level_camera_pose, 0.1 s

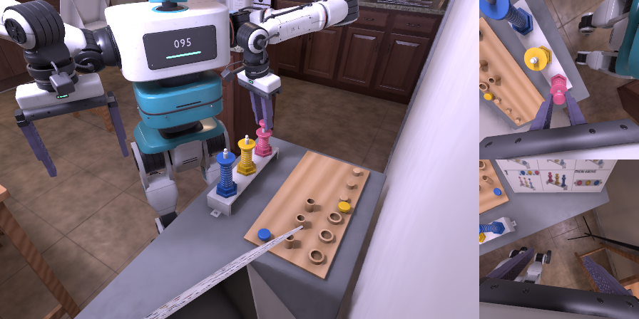R -309 380 479, 0 100 0, -89 0 -46, 128. L 74 470 769, 17 98 11, -61 1 80, 30. Base. Camera 626, 0 62 78, 100 0 0
R423595370500600500411500454128 L518618442517598511439501580030 B500500500

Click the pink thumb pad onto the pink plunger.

L519618443516598512439500580042
